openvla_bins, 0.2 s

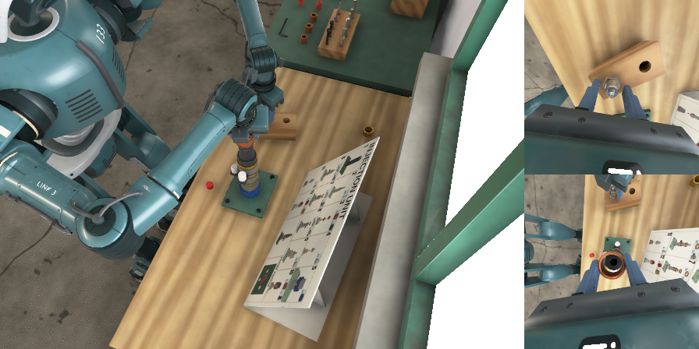R -40 -93 938, 3 19 98, 100 1 -3, 43. L 6 -178 1206, 3 51 86, 70 60 -38, 41. Base. Camera 1032, -2 -51 -86

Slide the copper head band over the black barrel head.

128 129 130 128 128 128 78 128 128 128 128 128 128 95 128 128 128
